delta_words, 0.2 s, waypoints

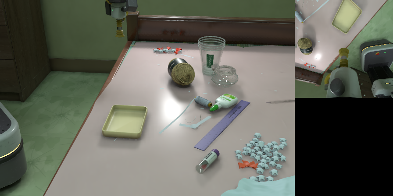R -82 357 1012, -1 100 0, -78 -1 -63, 40. Camera 615, -1 48 88, 100 2 0

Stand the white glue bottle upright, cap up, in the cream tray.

R right 52 down 14 away 9 ccw 1
